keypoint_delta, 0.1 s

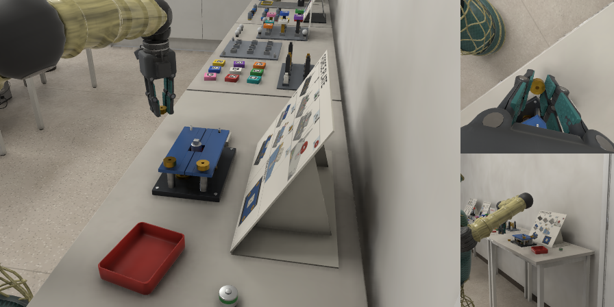R -178 444 1021, 0 100 1, 88 -1 47, 23. Base. Camera 1358, 0 50 87, 100 -1 0

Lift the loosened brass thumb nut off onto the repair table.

R499528501501500517499500483 B500500500
